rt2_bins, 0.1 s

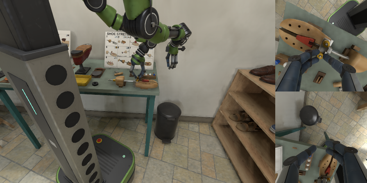R 546 -267 917, 0 -1 -100, -68 -73 1, 23, tips 0 -21 146, 12 19 146, -12 19 146. L 390 -103 859, -1 0 -100, -73 69 0, 8, tips 0 13 144, 12 -12 146, -12 -12 146. Base. Camera -292 -503 1265, 72 42 -56, 52 -86 2

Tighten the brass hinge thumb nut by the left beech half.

0 128 128 128 128 128 128 209 128 128 128 128 128 128 128 128 128 128 128 128 128 127 111 255 128 128 128 128 128 128 128 128 128 128 128 128
